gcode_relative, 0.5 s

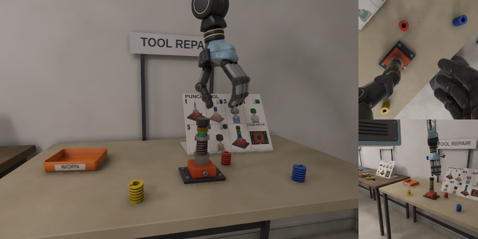R 680 304 1080, -1 -17 -98, -53 -83 15, 64, tips 0 -45 176, 30 43 178, 0 43 178, -30 43 178. Camera 90 371 1124, 98 11 -18, 11 -99 1

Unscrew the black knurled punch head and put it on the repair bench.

G91 G1 X13.4 Y31.6 Z-5.1 A7.1 B-1.6 C-29.4 S65.4
